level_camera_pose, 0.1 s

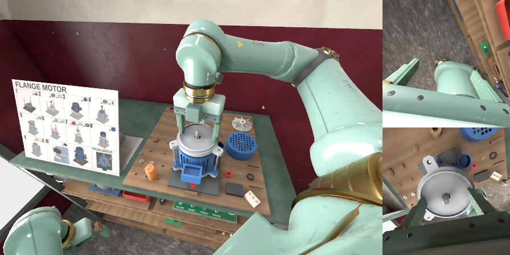R 19 277 275, 0 100 -1, 93 -1 -36, 86. L -333 574 69, 0 100 0, 83 0 56, 110. Base. Head -34 43. Camera 1323, 0 68 74, 100 0 0
R505569319500600499593499464086 L417644267500600500583500556110 B500500500 E500500

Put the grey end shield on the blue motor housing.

R505570319500600499593499464100 L417643267
